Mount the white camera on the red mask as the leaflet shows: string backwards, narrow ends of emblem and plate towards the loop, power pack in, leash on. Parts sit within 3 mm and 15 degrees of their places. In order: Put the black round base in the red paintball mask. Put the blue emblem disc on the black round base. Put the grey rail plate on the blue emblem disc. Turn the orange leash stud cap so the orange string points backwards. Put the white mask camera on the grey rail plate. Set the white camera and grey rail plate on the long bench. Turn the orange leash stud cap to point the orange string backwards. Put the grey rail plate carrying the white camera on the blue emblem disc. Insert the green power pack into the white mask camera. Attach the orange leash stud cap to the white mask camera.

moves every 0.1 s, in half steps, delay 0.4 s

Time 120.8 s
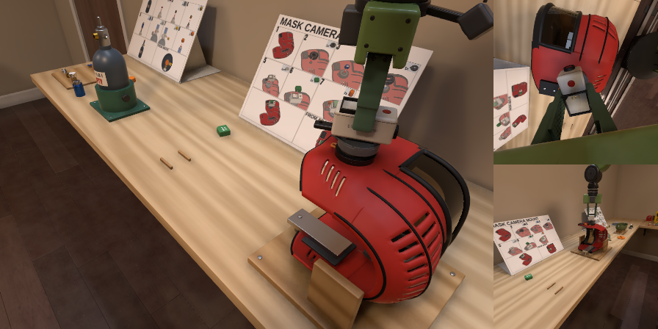C536 R538552342500600501463501407036e482412277

R499480501500518500500
R500482500500516500500
R500486500500514500500
R501490499500510500500
hold
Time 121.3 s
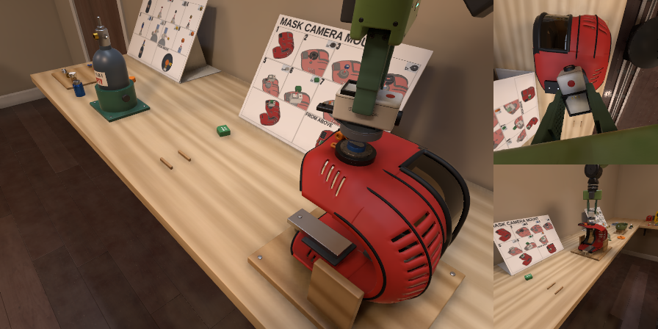C536 R538547342500600501449501414036e480410274

hold
hold
R489500514
R474502528
R461504543
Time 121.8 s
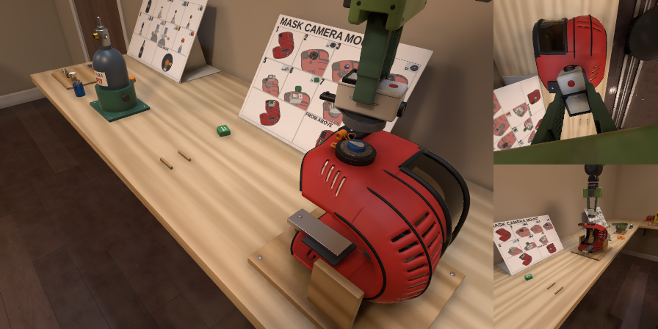C536 R538544342500600501441501419036e479408273

R456504555
R451504562
R448506565501500501500
R449510562
R449518559
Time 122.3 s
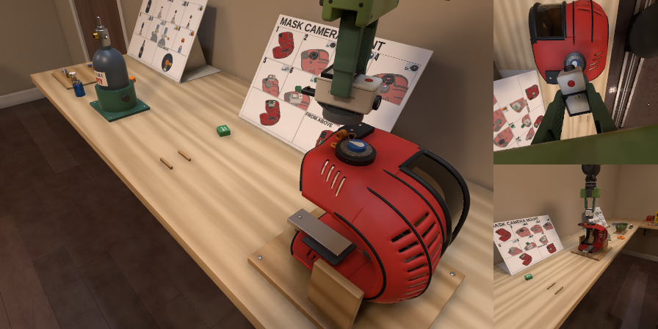C536 R530545351500600501441501419036e476410278

R451530553
R456542549
R463554545
R467562541
R470566535
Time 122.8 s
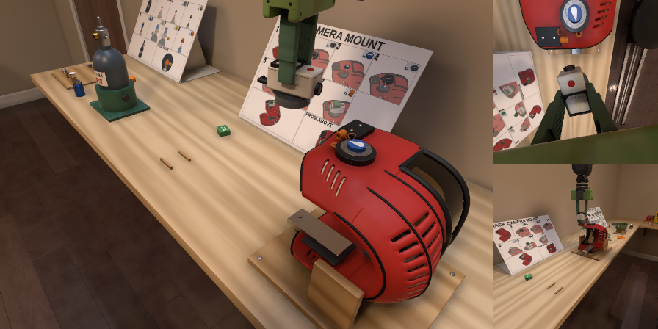C536 R518549366500600501441501419036e471413287

R469568531
R477572522
R489574517
R493578510
R494580506
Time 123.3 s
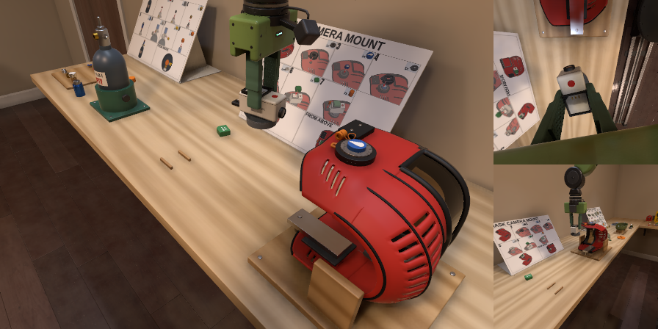C536 R507567378499600501441501419036e469424303

R497582503
R501584501
R503582500
R501574499
R500558497
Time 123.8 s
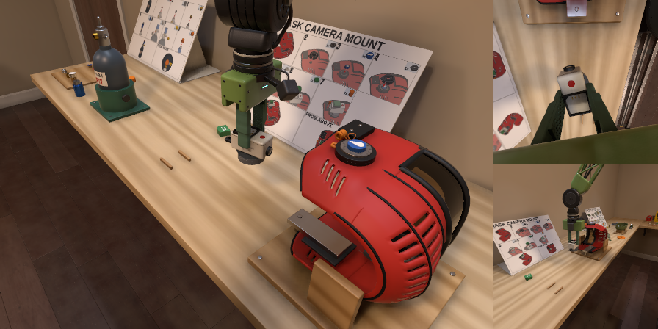C536 R505587381499600501441501419036e472433313

R503540497
R501520499
hold
R499498499
hold
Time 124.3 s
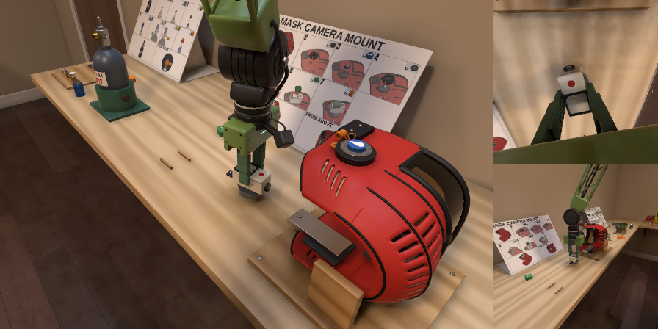C536 R505607381499600501441501419036e477446323

hold
R500502500
R500506500
R499506499
R500504497
hold
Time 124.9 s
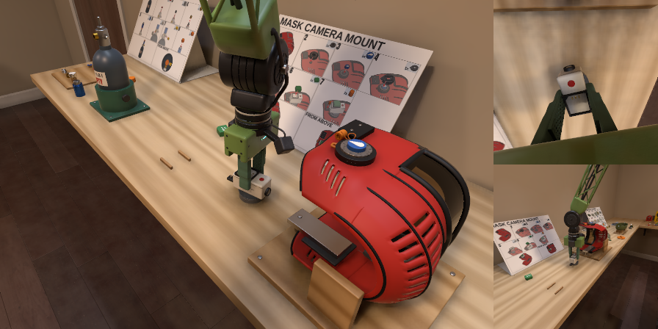C536 R505608381499600501441501419036e477448324

hold
hold
R500500500500500500515
hold
R500502500
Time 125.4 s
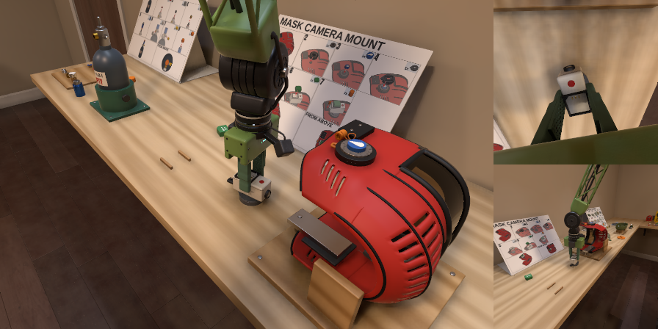C536 R505610380499600501441501419036e478449324

hold
hold
hold
R500498500
R500488500
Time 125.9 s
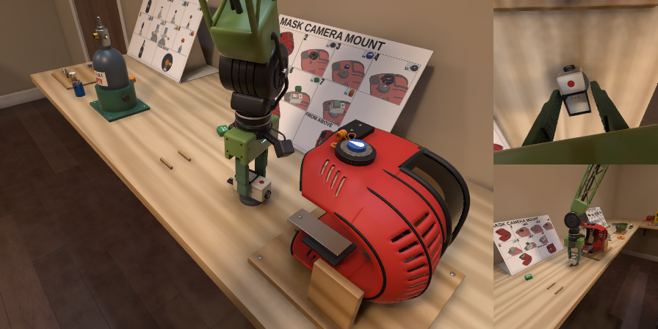C536 R505610380499600501441501419051e478449325

R500474500
R500460500
R500450500
R500446500
R500450500
R500468500
hold
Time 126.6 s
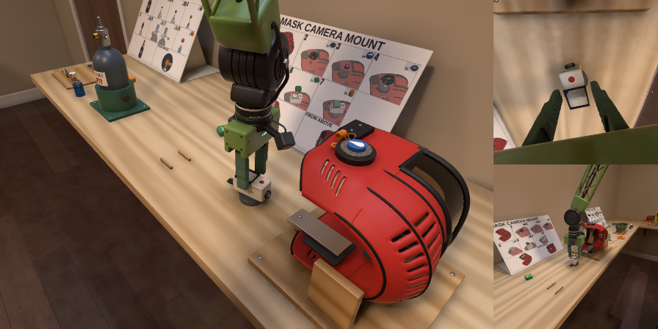C536 R505605380499600501441501419051e477445322

hold
R500484500500494500466
R501464499500488500500
R504442499500480500500
R506430500500474500500
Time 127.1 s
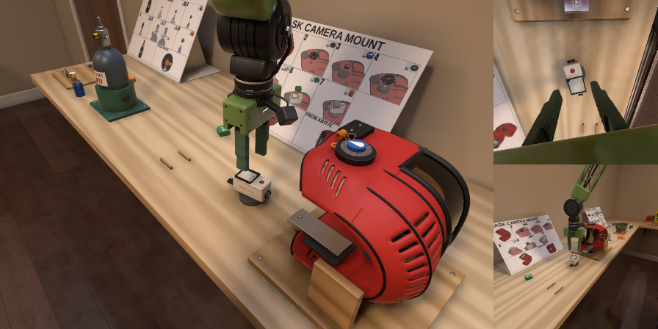C536 R505595380499600501441501419051e474439317

R507424499500472500500
R507422496500470500500
R509422494500468500500
R509422494500468500500
R514436489500470500500
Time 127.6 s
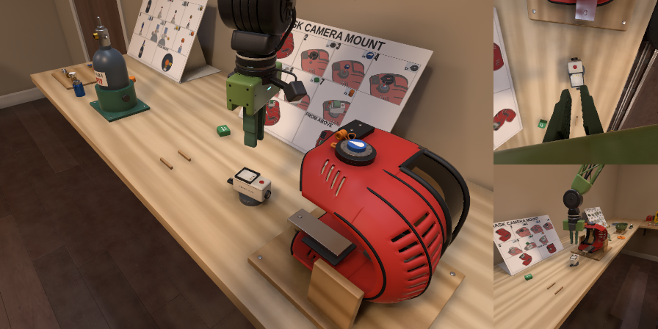C536 R506583380499600502454501411017e472432312

R520452480499470499500
R526466475499470499500
R530478471499468501500
R533486468499468501500
R534490464500470500500
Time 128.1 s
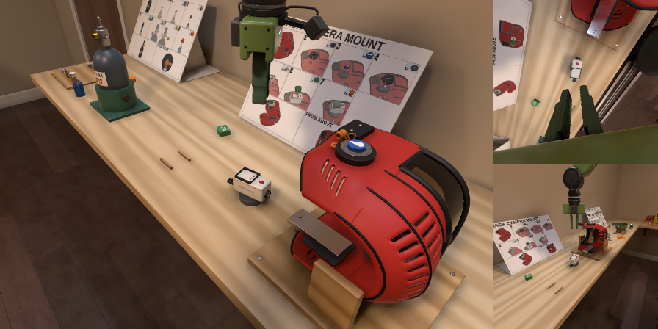C536 R508562378499600502482501402017e469422301

R534492464500470500500
R537492466500470500500
R537494466500468500500
R536492465500468500500
R537492466500470500500
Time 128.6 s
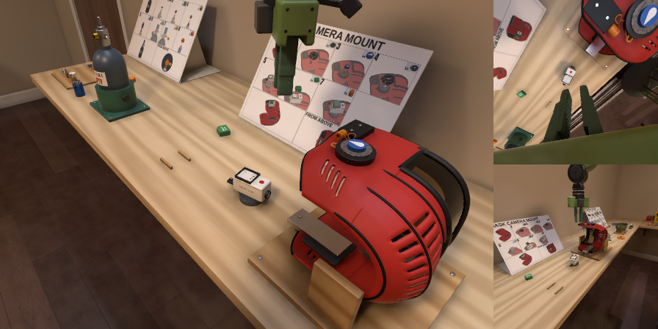C536 R518556369499600501515501401017e473417292

R537492466499470499500
R537496466499470499500
R531504469500470500500
R523522478500474500500
R516534485500482500500
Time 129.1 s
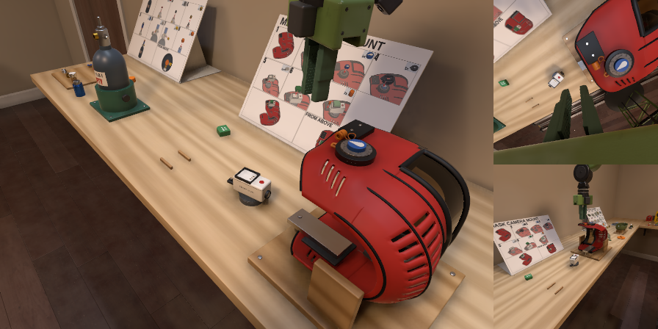C536 R527554361498600501541501409017e477416287

R506538492500488500500
R503532494500492500500
R500520497
hold
hold
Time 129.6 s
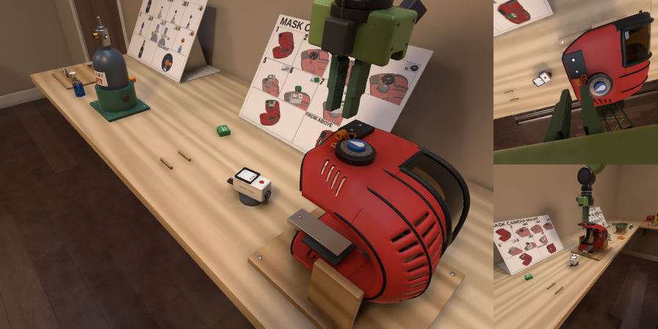C536 R534558354498600500563501422017e482417285

hold
R500506500
R500510500
R500512500
R500510500
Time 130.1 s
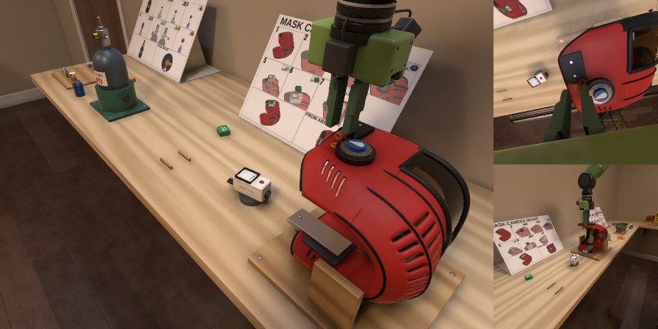C536 R534562353498600500565501424017e484418286

R500508500
R500506503
R499506504
R497506506
R496506507
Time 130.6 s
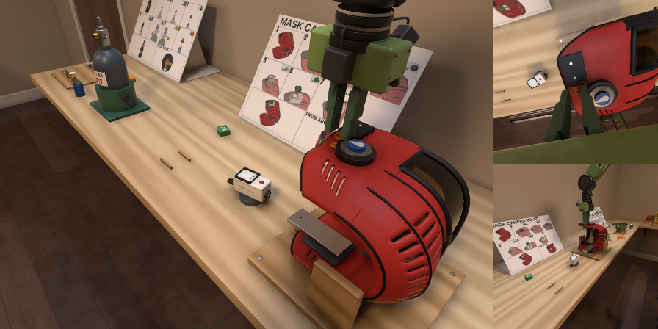C536 R535565353498600500565501424017e485420288

R494506508
R494506508
R494506508
hold
R494508506
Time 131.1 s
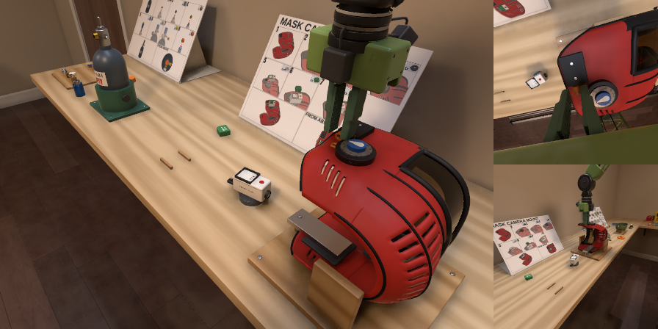C536 R534565353499600499565500424017e485420288

hold
hold
R500510500
R501510499
hold
